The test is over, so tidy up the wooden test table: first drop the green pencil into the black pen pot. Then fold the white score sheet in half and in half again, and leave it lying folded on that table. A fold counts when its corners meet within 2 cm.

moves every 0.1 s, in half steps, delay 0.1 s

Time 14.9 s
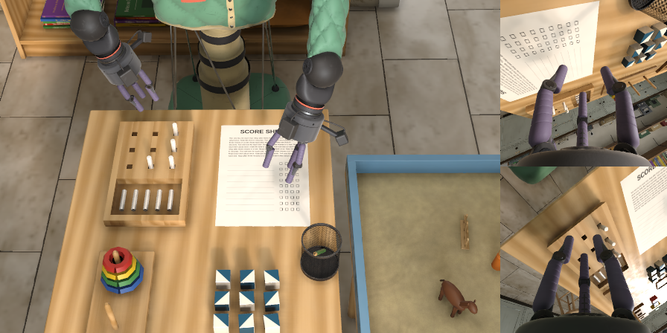C552 R428810547534594499594466498036e391684600 L506812495468590469537482409058e533704584

L470530557522532467500
L470530555522530467503
L470534555522530467500
L472542551521530468500
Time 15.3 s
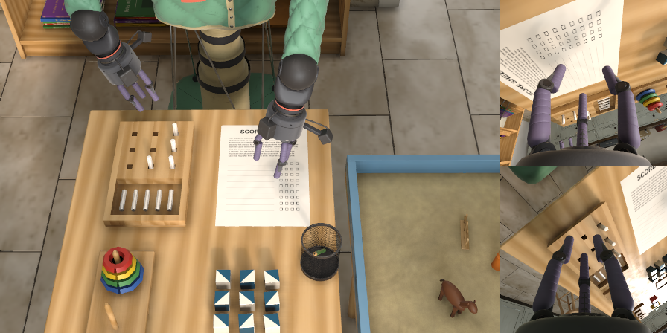C552 R428810547534594499594466498036e391684600 L501817504481597485517488402065e526705582

L476550547520528470500
L480558537515522476500
L487566525509514484500
L494566515
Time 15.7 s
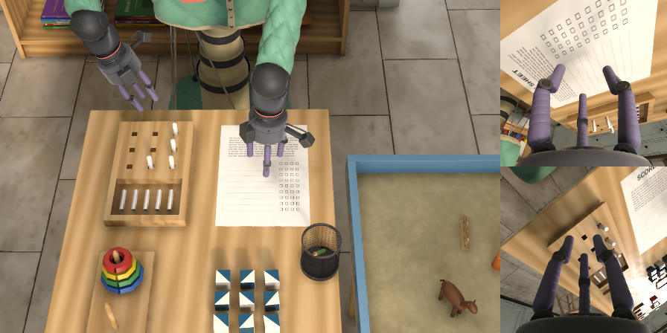C552 R428810547534594499594466498036e391684600 L497825511496600498501498400065e518710580

L498562509502502497500
L501546506
L500528503
hold
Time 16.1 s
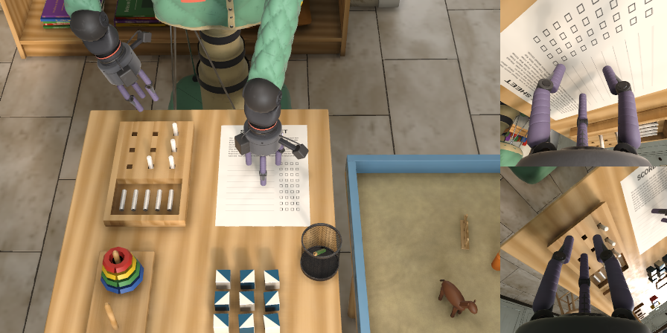C552 R428810547534594499594466498036e391684600 L496836513499600500498500400065e516719578

hold
hold
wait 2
L500498503
hold
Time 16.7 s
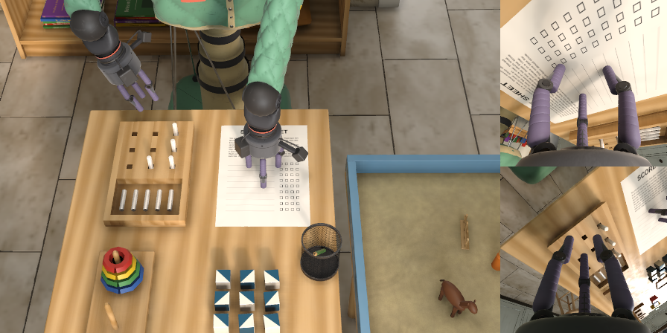C552 R428810547534594499594466498036e391684600 L496837513500600500498500400065e516719578

hold
L503498512500494500500
L511498528500484500500
L519498549500472500500
L525498561499462502500
L525498563499456502500
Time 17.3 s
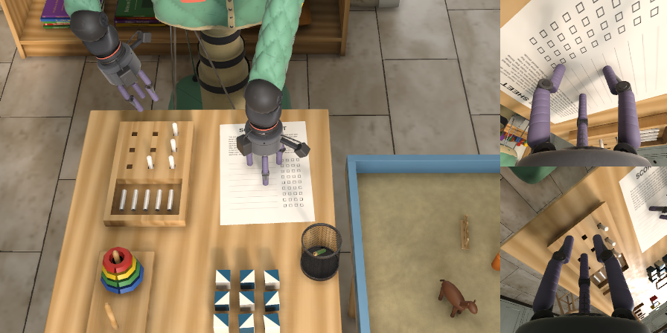C552 R428810547534594499594466498036e391684600 L497837516500600500505500400065e517717579

L523498557500452500500
L519498549500452500500
L516500542500452500500
L514500535500452500500
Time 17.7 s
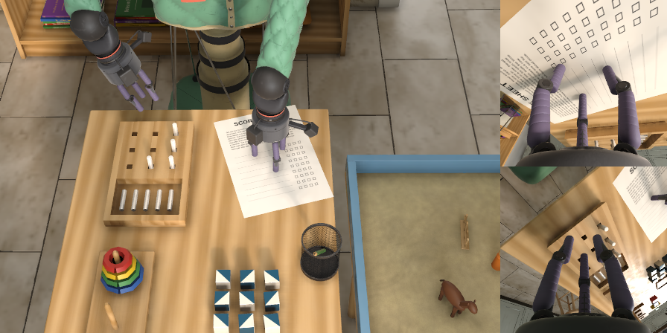C552 R428810547534594499594466498036e391684600 L501837525500600500529500404065e521711582

L513498532500452500500
L511500528500452500500
L511498528500452500500
L511500526500452500500
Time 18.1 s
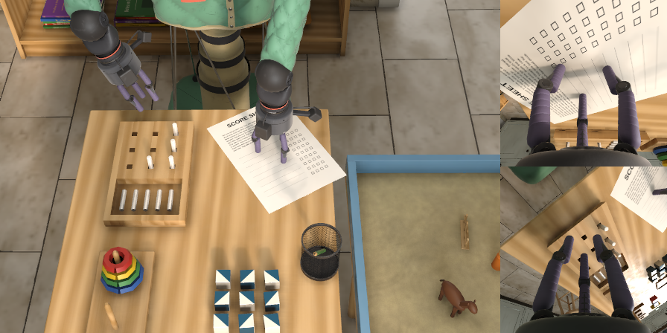C552 R428810547534594499594466498036e391684600 L503837530500600500556499417065e524709585

L509500524500452500500
L509500522499452502500
L508500523499452502500
L509498522500450500500
